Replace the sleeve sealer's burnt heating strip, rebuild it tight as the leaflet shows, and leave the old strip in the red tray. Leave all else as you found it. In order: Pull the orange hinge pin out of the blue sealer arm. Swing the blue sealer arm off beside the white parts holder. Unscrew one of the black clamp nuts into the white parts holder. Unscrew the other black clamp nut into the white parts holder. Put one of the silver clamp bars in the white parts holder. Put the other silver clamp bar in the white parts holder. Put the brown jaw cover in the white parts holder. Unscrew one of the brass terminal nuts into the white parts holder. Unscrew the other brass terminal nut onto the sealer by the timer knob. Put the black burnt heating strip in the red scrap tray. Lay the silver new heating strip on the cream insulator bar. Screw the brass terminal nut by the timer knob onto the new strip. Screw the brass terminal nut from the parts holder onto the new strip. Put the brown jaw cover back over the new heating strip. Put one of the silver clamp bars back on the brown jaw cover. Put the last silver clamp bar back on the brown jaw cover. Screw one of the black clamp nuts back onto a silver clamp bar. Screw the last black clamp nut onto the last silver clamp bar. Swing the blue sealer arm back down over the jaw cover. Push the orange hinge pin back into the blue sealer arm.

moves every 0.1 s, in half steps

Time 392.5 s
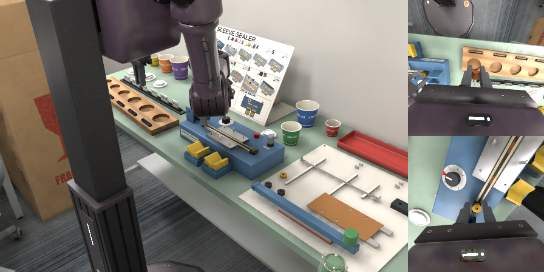C531 R492677561501600500463500407029e498613476 L437650586500600500436500577017e373547604

R498500492500586500500
R498500492500592500500
R498500494502592499500
R496500495502592499500
R496500495500590500500
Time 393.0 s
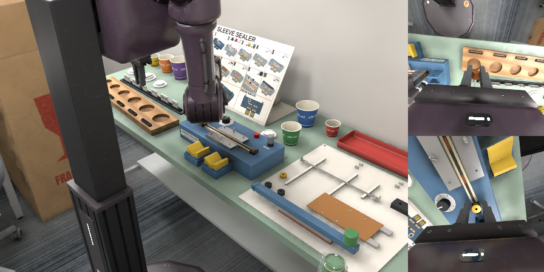C531 R491678560500600500405500470029e495614471 L437650586500600500436500577017e373547604

R497498497500576500500
R498498499502558499500
R499498498502532499500
R499498496500510500500
hold
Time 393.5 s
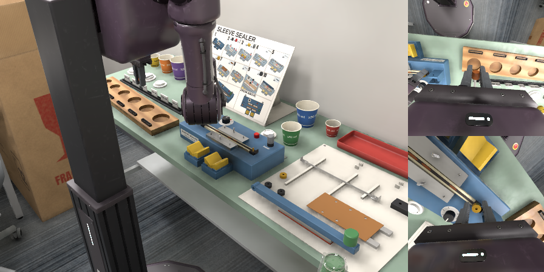C531 R491678559500600500400500506029e493614469 L437650586500600500436500577017e373547604

hold
R499500498500498500471
hold
R501498498
hold
hold
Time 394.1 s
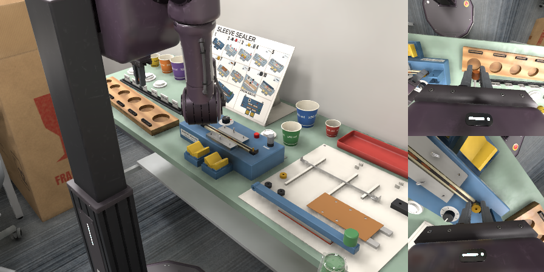C531 R491678560500600500400500505021e493614469 L436650586500600500436500577017e373547604

hold
R501498498500482500500
R504498499500460500500
R504498499500442500500
R504498499500430500500
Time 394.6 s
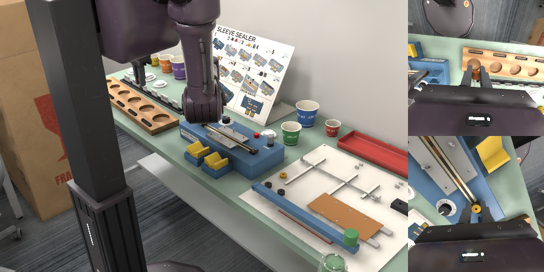C531 R491678560500600500404500472021e494614470 L436650586500600500436500577017e373547604

R504498499500426500500
R504498501500426500500
R504498501500424500500
R502498501502424499500
R502498501502424499500
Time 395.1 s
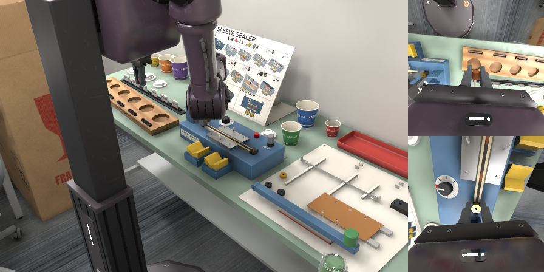C531 R492678560500600500440500420021e496613473 L437650586500600500436500577017e373547604

R502498501500426500500
R502498501500436500500
R501498502500452500500
R500498500500472500500
hold
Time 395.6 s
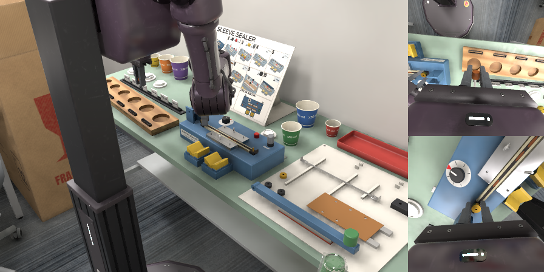C531 R492678561500600500488500401021e499612477 L437650586500600500436500577017e373547604

hold
R502498499502500499514
R502498499502500499508
hold
hold
